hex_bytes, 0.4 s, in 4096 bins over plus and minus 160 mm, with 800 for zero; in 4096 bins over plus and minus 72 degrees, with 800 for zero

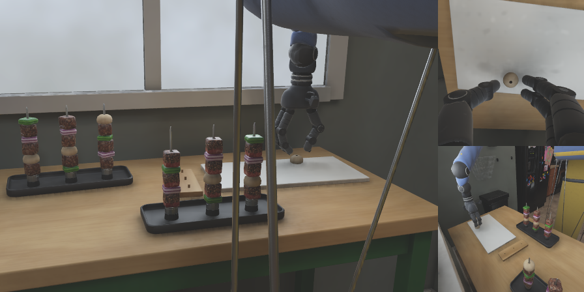R 234 349 1320, 0 100 0, -96 0 -29, 43, tips 0 -34 177, 15 31 178, -15 32 178. Camera 414, 0 26 97, 100 -2 0

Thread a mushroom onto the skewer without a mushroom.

8087FA945800800800B84800800800800800800800800800
